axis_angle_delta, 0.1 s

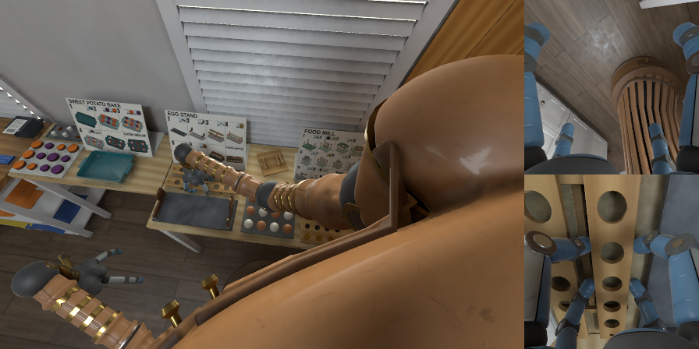R 681 -50 27, 0 0 -100, -6 100 0, 77, tips 0 -48 180, 49 2 180, 2 49 180, -48 -1 180. L 435 418 131, 0 0 -100, 86 -50 0, 195, tips 0 110 179, 110 0 179, 0 -110 179, -110 0 179. Base. Camera 91 -36 991, 42 -28 -86, -56 -83 0

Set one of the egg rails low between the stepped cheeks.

right position: 0.0 0.0 0.0; gripper: 6.1; thumb: 0.0 0.8 -0.4; index: -1.2 -0.3 -0.5; middle: -0.3 -1.2 -0.5; ring: 0.9 0.2 -0.4
left position: 0.0 0.0 0.0
base: 0.0 0.0 0.0
